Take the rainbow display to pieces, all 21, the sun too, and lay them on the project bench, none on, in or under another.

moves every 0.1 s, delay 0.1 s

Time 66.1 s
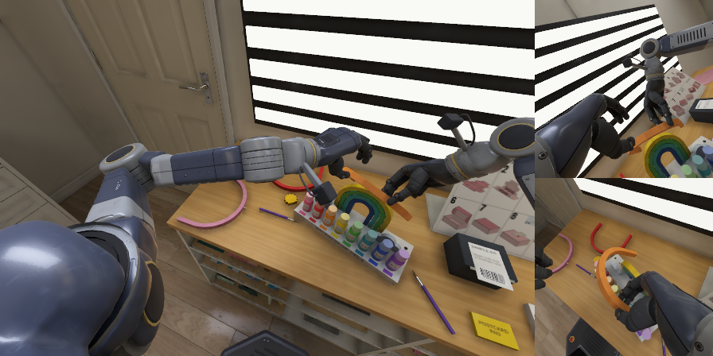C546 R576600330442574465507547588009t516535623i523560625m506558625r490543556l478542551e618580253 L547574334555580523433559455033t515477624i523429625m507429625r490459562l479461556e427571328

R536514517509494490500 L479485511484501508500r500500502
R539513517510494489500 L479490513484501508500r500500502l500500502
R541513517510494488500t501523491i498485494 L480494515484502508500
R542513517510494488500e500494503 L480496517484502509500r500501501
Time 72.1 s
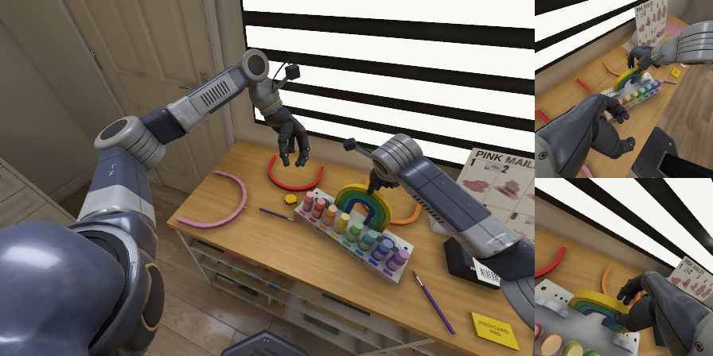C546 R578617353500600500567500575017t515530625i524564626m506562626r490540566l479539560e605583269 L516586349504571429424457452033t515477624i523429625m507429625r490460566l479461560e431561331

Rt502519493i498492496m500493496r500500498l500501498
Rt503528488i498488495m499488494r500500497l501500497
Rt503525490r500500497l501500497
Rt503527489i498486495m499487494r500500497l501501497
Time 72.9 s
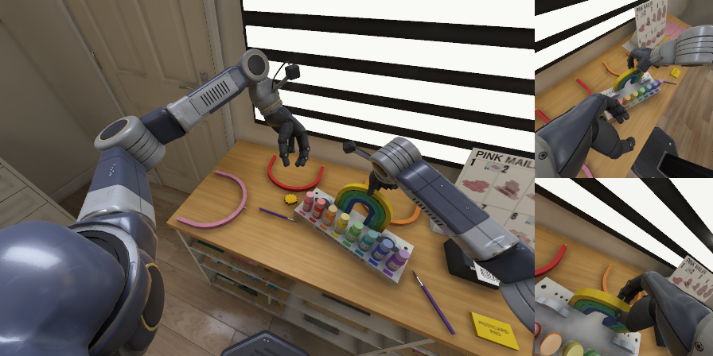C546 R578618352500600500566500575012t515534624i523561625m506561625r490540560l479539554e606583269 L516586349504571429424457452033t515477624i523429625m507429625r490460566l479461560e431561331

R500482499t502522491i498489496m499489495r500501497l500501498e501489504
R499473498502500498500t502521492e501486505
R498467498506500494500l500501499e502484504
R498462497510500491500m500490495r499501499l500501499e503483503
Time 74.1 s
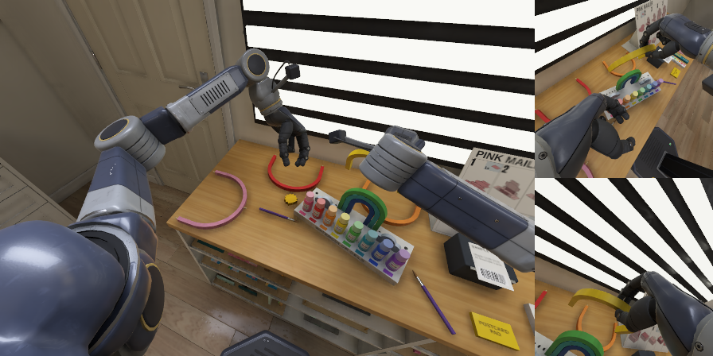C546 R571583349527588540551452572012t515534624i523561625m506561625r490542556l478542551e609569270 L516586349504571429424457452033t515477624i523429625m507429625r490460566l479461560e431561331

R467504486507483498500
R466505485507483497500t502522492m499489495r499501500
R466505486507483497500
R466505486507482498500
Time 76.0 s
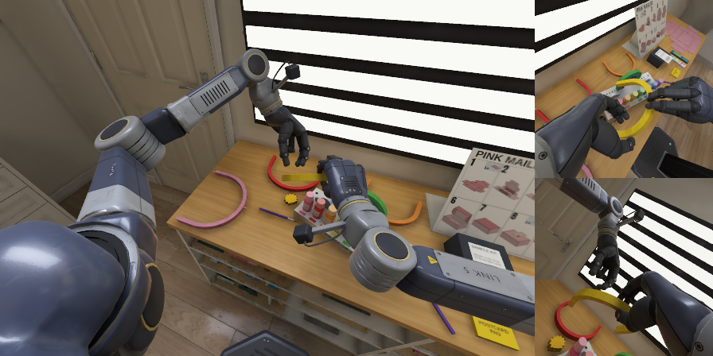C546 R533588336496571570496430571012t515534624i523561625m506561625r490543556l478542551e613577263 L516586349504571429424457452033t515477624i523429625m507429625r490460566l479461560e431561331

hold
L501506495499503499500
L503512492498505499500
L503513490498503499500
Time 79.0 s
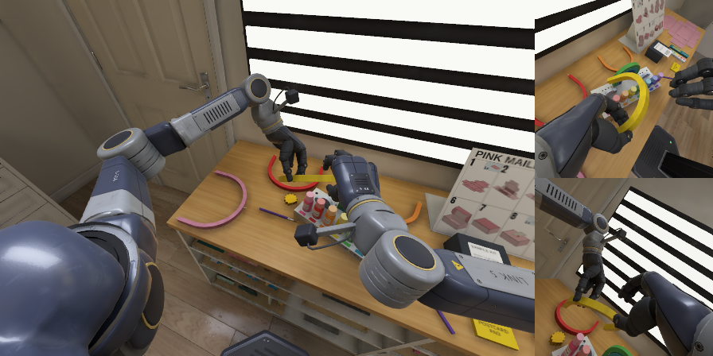C546 R534579328498575567501433575030t515524624i524569625m506570625r490542560l478540555e612573266 L516598347503571429423457453009t516465623i522440625m507441625r490457556l478458551e429567330

R525506507490510504500r500499505l500500502 L485523533506493503500i499515494
R524508511488511504500r500500502 L483518529507492503500m498514493
R523511513488512504500r500500502l501500501 L481515527509490504500
R525513514488512504500l501500501e500500500 L480514527511488506500e488495495
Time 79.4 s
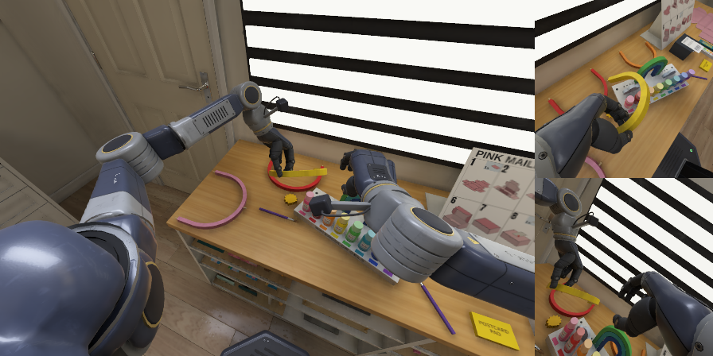C546 R545582331503584554517447583031t515523624i524570625m506570625r490540565l478540558e613572264 L509608362507577437431458441009t516465623i524440625m507441625r490457556l478458551e428569329

R529516517488512505500e501501498 L479515528512487506500e489494495
R533517519488513505500e501503498 L478516530513486506500e489496495
R533519520488512504500l500499501e499503500 L476518533513486506500e491499496
R531519520488512504500e498502502 L474518536512487506500e494500498
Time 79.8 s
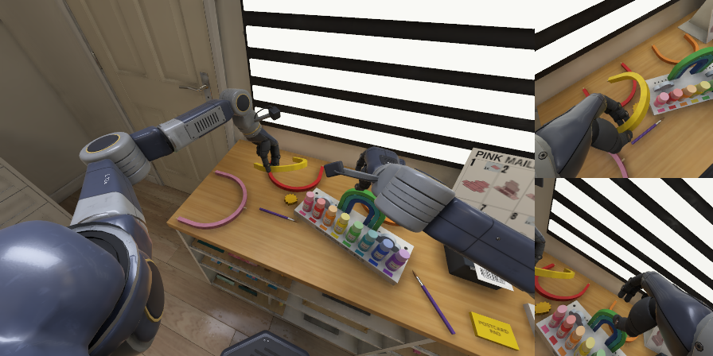C546 R558590339506593536536465586031t515523624i524570625m506570625r490541566l479540559e614573264 L500616376510588453449464422009t516465623i524440625m506441625r490457556l478458551e423567327

R529518518488512504500e496501506 L473519536512487506500e496501497
R526517516489512504500e494500508 L475519535512486506500e499503499
R523516515490511504500 L477518533512486506500e500503499
R522516513490510504500 L478517530512487506500e501502500
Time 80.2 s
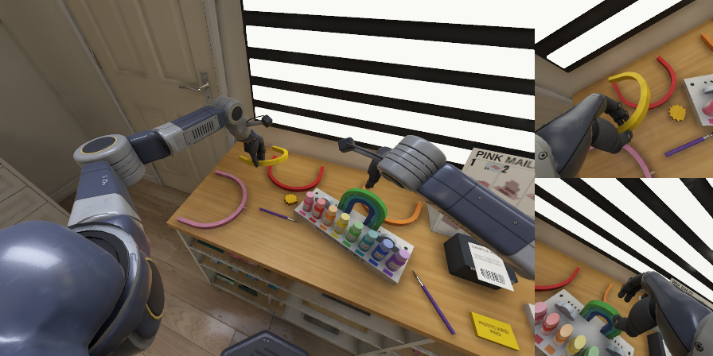C546 R570599347505598517553483583031t515523624i524570625m506570625r490540566l478539559e612574265 L488625392509595471469475408009t516465623i524440625m506441625r490457556l478458551e421568325

R521523512491509503500 L480516526512487506500e502502501
R520530512493508503500 L483516524512487506500e503502501
R513529507494507502500 L483517524510490505500e507505503
R505522502495506502500 L483521524507492503500e510509504
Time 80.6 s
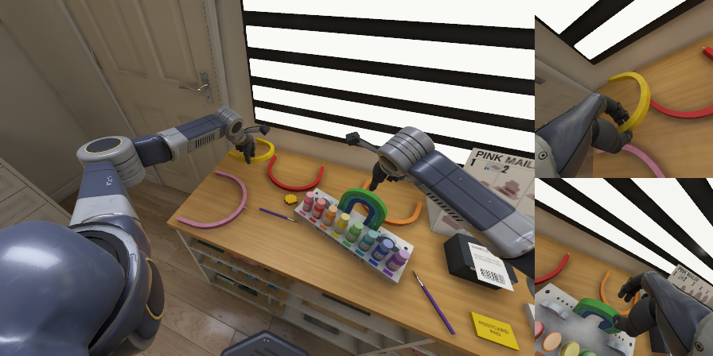C546 R578610352501600504564497577031t515523624i524570625m506570625r490540566l478539559e609575268 L479632405504599489489489401009t515465623i524440625m506441625r490457556l478458551e421568325

R500511499 L486530519507492503500
L491537512508492504500
L497538504506495503500
L500534499
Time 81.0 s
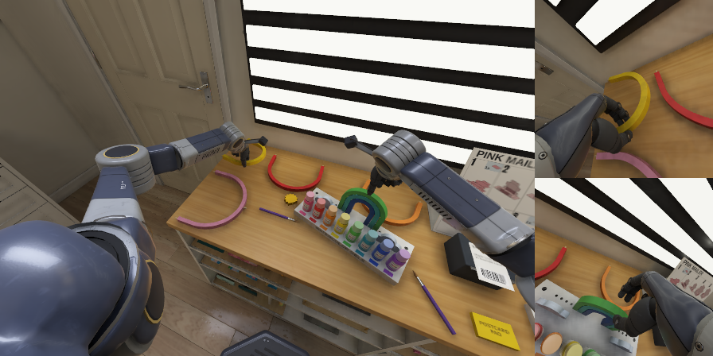C546 R578614352500600500567500575031t515523624i524570625m506570625r490540566l478539559e608577269 L474646413500600498501498400009t515465623i524440625m506441625r490457556l478458551e425574326

L501528498501499500500e511513501
L501522498t502480492i498511496m499511495
L500512499t500493498i499504499m500504499
L500504498t500501500i500499500m500499500
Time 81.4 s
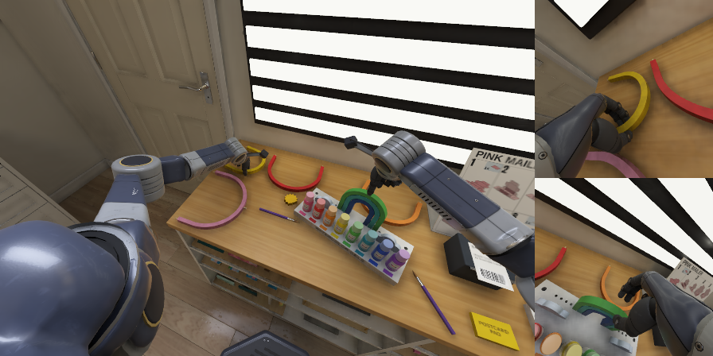C546 R578614352500600500567500575031t515523624i524570625m506570625r490540566l478539559e607577269 L474658413500600499502499400010t515465623i524440625m506441625r490457556l478458551e428580326

L500500499t500501500i500497500m500498500
Lt500502500i500496500m500496500
Lt500503500i500496500m500496500
Lt500506500i500495500m500494500r500501504l500502504
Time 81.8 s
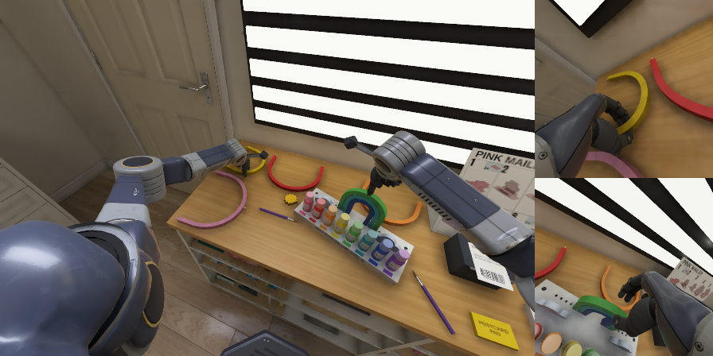C546 R578614352500600500567500575031t515523624i524570625m506570625r490540566l478539559e607577270 L473659413500600500502500400015t515468624i524437625m507438625r490457556l478458551e429581327

Lt500508500i500495500m500494500l500501503
R500501499 Lt500508501i500495501m500495501r500502506l501502506
R500507499 Li500496501m500496501l501500503
R500514499t500503500i500497500m500497500 Lr500501506l501501505
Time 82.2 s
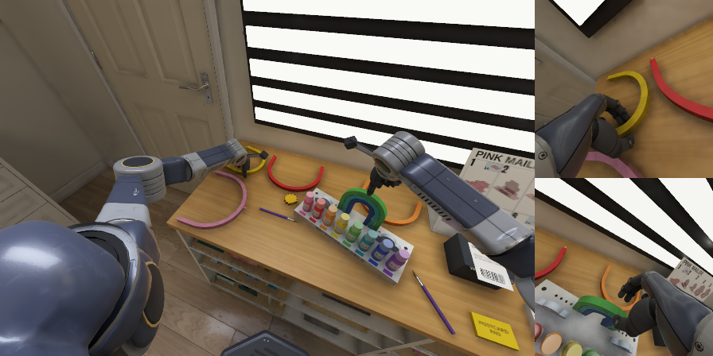C546 R578615352500600500567500575031t515523624i524570625m506570625r490540566l478539559e607577270 L474659413500600500502500400028t515475624i524432625m506432625r490459561l478460556e429581327

R501517499t500511500i500489500m500489500 Lt500495499i499501499m500502499r500500504
R501516499t500503500i500497500m500498500 Lt501489498i499504499m500505499r500499500l501500500
R500509499t501510498i499496499m500496499r500500499l501500499 Lt501483496i499507498m500508497r500500497l500500497
R500503499t500501500i500497500m500497500r500499500l501500500 Lt501483496i499507499m499507498r500500497l501500497
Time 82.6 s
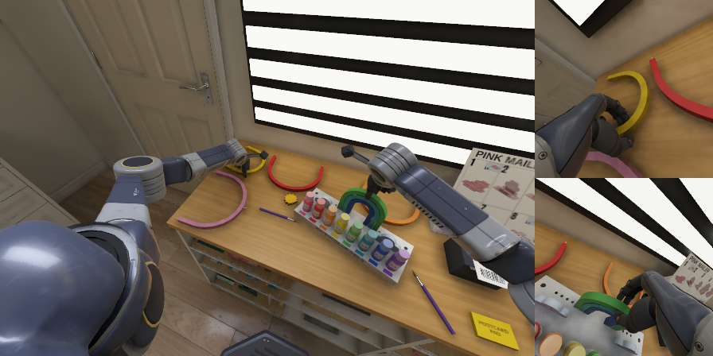C546 R578622352500600500567500575019t515530624i524564625m506564625r490540566l478539559e607581268 L474659413500600500502500400020t516469623i523434624m506434624r490459564l479460558e429581326

R500500499500500500500t500502501 Lt499508502i501498501m500497501r500500502l500500502
Rt500502500i500499500m500499500 L500499498t499512503i501495502m500495502r500500502l500500502
Rt502520493i498494497m500494497r500501498l500501498 Lt499513503r500500502
Rt504533485i497487494m499488493r500500497 Li501496501m500498501r500500502l500500501
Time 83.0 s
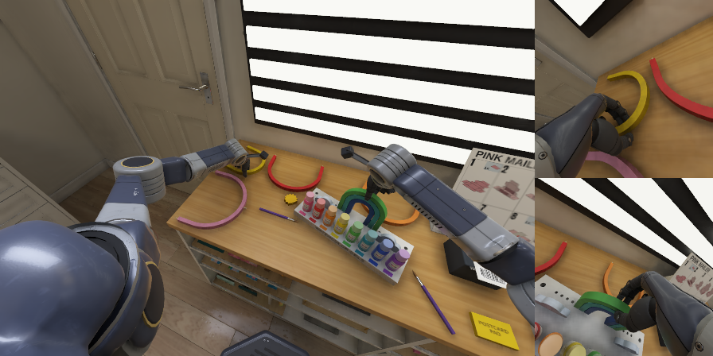C546 R579622352500600500567500575015t515531624i524562625m506562625r490540566l479539559e607582268 L474659413500600500502500400023t515471624i524434625m506433625r490460565l479461558e429581327

Rt504531485i498485494m499486493r500500497l501500497 Lt500506501
Rt504530485i498484494m499485493r500500497l501500498 Lt500505500m500501500
R499497499t505532484i498483493m500484492r500500497l501501498 L500499498t500508500i500496500m500498500
R499490499t505531484r500500497l500500498 L500492498
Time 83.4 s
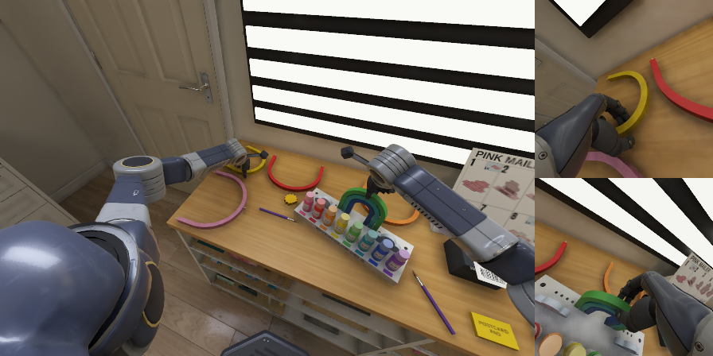C546 R578622352500600500567500575012t515535623i523562625m505562624r490540562l479540556e607582268 L474658413500600500502500400029t515476625i524431626m506432626r490460566l479461559e429581326

R500482499t504530486i498484494m500485493r500500497l500500498 L500483499t500504500i500495500m500497500
R500475498502500498500t504528486i497485494m499486493l500500498e502487503 L500473499499502499500t500498500i500499500
R499469497505500495500t503526488i497486495m499487494r500501497l500501498e503484503 L501466497497504498500i499501500
R499465497508501492500t503525489i498487495l500501498e503484502 L507462489497505497500t500497500
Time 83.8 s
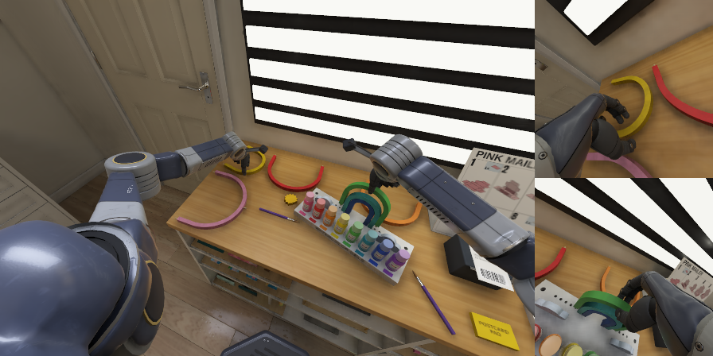C546 R578614352502600502567497575012t516535623i523562625m506562624r490540559l479540553e607578269 L473650413501600498500498400037t515480625i524427626m506429626r490460566l479461559e426578326

R499462497511500489500t503524489m499488494r500501498e503483502 L514461480496505497500
R498461496513500488500r500501499l500501499 L517465476495506496500
R497463495513500488500t503523490l500501499 L517470475494508495500
R493469495513500488500t503525489r500501499 L518473474492510494500e494491498
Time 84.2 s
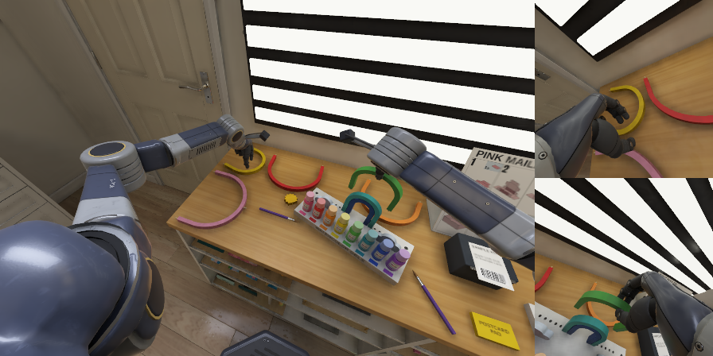C546 R578597352518596520564474572012t515534623i524562625m505562624r490541557l478541551e609571270 L480635405506600492491493401034t515478625i523428626m506429626r490460566l479461559e421571325

R489476493512498489500t503527488i498486495m500487494r499501499 L519474473491512492500e495493498
R487484491510492493500 L522472471490513492500e497494499
R487492490507486497500 L523471468490513492500e499496500
R486498489506484498500 L525470466491512492500e500498500
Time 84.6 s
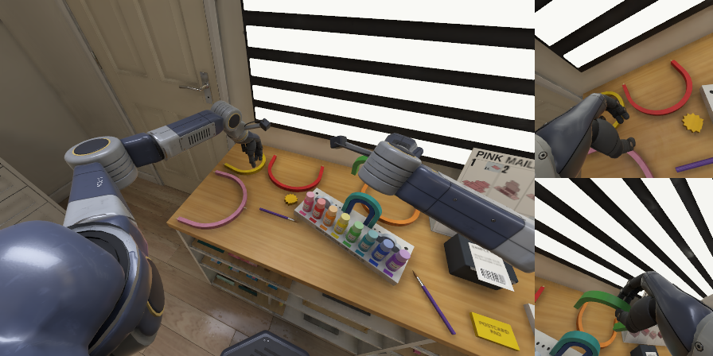C546 R574588350527589537554454570012t515535623i524562625m506562624r490542556l478542551e610567269 L489623392514596477472482406034t515478625i523428626m506429626r490460566l479461559e418567324

R484501488506483499500 L525469466491511492500e501495501
R481504487506483499500 L525471465491511493500
R480505486506483499500 L525471466491512493500
R479505486506483499500e512506479 L526472466491512492500
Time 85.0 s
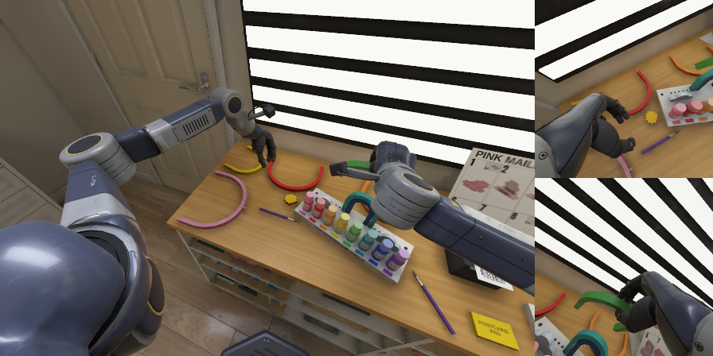C546 R566589346518584551534446577012t515535623i524562625m506562624r489542556l478542551e616570262 L500610378520591463454475415034t515478625i523428626m506429626r490460566l479461559e417566324

R480506487505483498500e510506480 L525473466490512492500
R480505487505483498500e510507479 L523475468490513492500
R479505487506483499500e509510478 L521478470490513492500
R479506487506483499500e508510478 L520481472491511493500
